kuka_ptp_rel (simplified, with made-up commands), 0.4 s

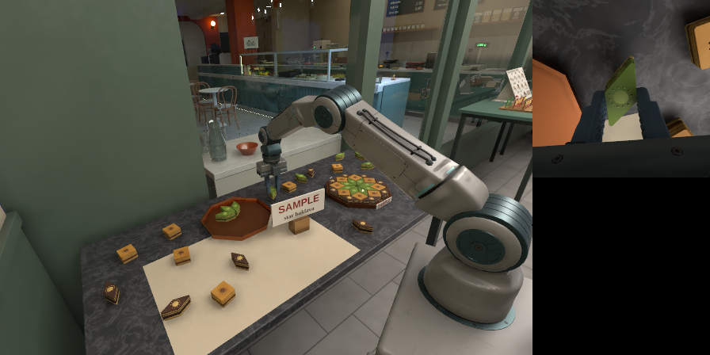R joints 9 56 -14 65 13 61 4, 691 -183 914, 0 1 -100, -47 -88 -1, 30. Torso joints 545. Base. Camera 134 538 1415, 57 -70 -44, -79 -61 -6

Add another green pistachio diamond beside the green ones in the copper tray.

PTP_REL {A1 -9.58, A2 -5.46, A3 -3.24, A4 5.99, A5 1.64, A6 -0.06, A7 18.53}
GRIP(25.9)
